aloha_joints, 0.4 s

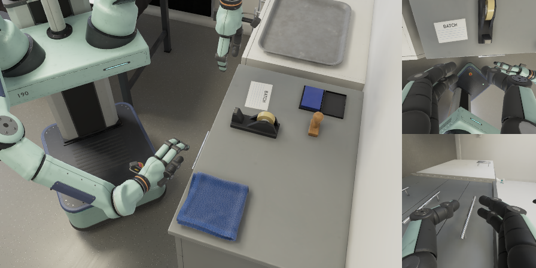R joints 10 97 32 65 -2 67 -146, 504 217 56, -44 86 -24, -12 21 97, 41, tips 0 -32 177, 15 31 178, -15 31 178. L joints 25 5 7 118 -41 62 115, 436 416 342, 2 -1 -100, 71 -70 2, 52, tips 0 38 176, 15 -37 178, -15 -37 178. Torso joints 496. Camera 1215 -55 1094, -56 28 -78, 44 90 0
[0.428, 0.082, 0.130, 2.058, -0.715, 1.084, 2.010, 0.34, 0.000, 0.038, 0.176, 0.015, -0.037, 0.178, -0.015, -0.037, 0.178, 0.176, 1.698, 0.555, 1.134, -0.032, 1.161, -2.554, 0.27, 0.000, -0.032, 0.177, 0.015, 0.031, 0.178, -0.015, 0.031, 0.178, 0.496]

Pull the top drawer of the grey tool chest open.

[0.427, 0.076, 0.128, 2.066, -0.724, 1.094, 2.009, 0.35, 0.000, 0.039, 0.176, 0.015, -0.037, 0.178, -0.015, -0.037, 0.178, 0.180, 1.730, 0.562, 1.104, -0.032, 1.184, -2.568, 0.26, 0.000, -0.033, 0.177, 0.015, 0.031, 0.178, -0.015, 0.031, 0.178, 0.496]
